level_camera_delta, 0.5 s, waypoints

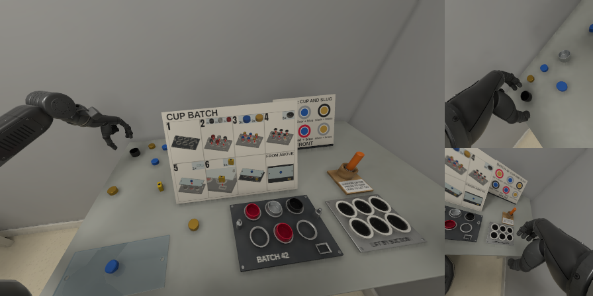R 357 158 42, 0 100 0, 29 0 96, 60, tips 15 10 124, 21 85 126, 4 85 125, -12 85 122, -27 83 111. L -418 343 470, 0 100 -1, -24 -1 -97, 60, tips 15 -9 125, 24 -84 126, 7 -84 125, -10 -40 66, -21 -39 60. Base. Camera 462, -3 65 76, 100 4 0

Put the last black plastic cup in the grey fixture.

R500500501500500500499t500500500i500500500m500500500r500500500l499503498 L483564550501500500501t501500500i500500500r500500500l500500499 B500500500
